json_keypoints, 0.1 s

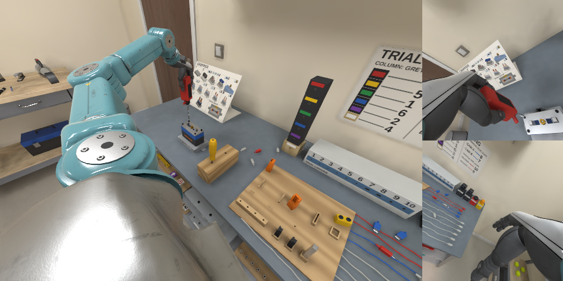R 369 -448 405, 0 0 -100, 100 0 0, 96, tips 15 -12 123, 21 106 124, 4 106 125. L 340 764 294, -2 1 -100, -82 -58 1, 36, tips 15 -21 124, 22 -71 126, 5 -72 126. Base. Head 61 40. Camera 86 74 586, 37 67 -65, 87 -49 0
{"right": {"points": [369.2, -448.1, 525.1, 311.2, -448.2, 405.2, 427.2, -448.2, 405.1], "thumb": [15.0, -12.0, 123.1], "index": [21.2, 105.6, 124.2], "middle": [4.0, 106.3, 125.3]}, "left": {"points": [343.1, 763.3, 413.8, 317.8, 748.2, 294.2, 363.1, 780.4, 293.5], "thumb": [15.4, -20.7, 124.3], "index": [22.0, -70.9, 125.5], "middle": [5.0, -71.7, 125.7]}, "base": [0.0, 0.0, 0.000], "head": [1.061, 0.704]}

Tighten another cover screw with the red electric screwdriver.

{"right": {"points": [369.2, -448.5, 524.9, 311.2, -448.5, 404.9, 427.2, -448.5, 404.9]}, "left": {"points": [343.1, 763.1, 414.0, 323.7, 752.4, 294.3, 357.2, 776.2, 293.8], "thumb": [19.4, -57.7, 110.9], "index": [20.6, -47.4, 117.6], "middle": [4.9, -58.8, 121.3]}}
